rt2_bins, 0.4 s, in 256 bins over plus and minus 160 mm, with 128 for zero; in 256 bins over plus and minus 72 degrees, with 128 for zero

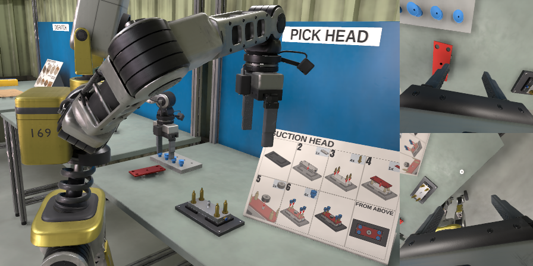R 381 -280 376, 0 0 -100, 0 -100 0, 110. L 266 377 110, 0 0 -100, 44 -90 0, 76. Base. Camera 133 -929 563, 19 94 -27, 98 -19 3

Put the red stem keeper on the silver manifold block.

0 128 128 128 128 128 128 0 82 168 111 128 128 126 78 128 128 128
